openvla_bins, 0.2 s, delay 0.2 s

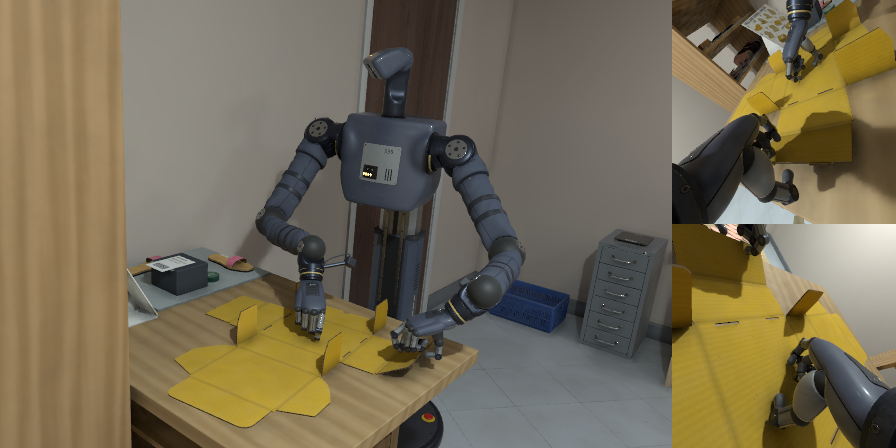R -52 280 1456, -7 96 26, 9 27 -96, 30, tips 16 16 107, 16 78 108, 6 43 75, -10 40 66, -22 39 60. L 175 300 1311, -22 94 27, 97 23 1, 29, tips 15 -17 107, 16 -78 108, 6 -43 74, -10 -40 66, -22 -39 59. Base. Camera 661, 7 -96 -27

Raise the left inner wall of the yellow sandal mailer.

128 128 128 128 128 128 83 128 128 128 128 128 128 128 128 128 128 128 128 128 128 128 122 122 129 129 115 123 79 129 127 129 128 128 128 128 128 128 128 128 128 128 128 128 128 128 128
